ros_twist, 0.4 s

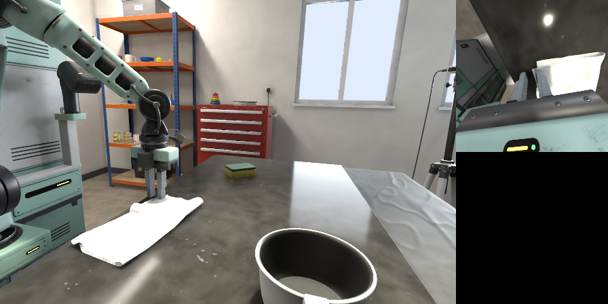R 507 98 16, 0 0 -100, 100 -9 0, 21. Camera 840 -418 253, -26 94 -21, 96 27 2

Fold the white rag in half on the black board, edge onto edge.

twist: {linear: {x: 0.001, y: 0.000, z: 0.001}, angular: {x: 0.00, y: 0.00, z: 0.00}}
gripper: {position: 0.014}
